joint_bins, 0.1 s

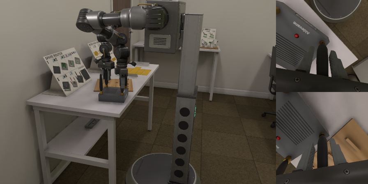R joints 86 0 -116 95 -65 -6 108, 447 -23 117, 0 0 -100, 97 -25 0, 34. L joints 89 -1 -127 130 -61 -24 -111, 291 92 117, 0 0 -100, -55 83 0, 34. Torso joints 856. Base. Camera -197 1456 596, 25 -91 -34, -96 -28 2

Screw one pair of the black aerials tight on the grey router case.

133 126 121 130 135 131 92 78 130 128 127 130 130 128 169 78 127 128 128 128
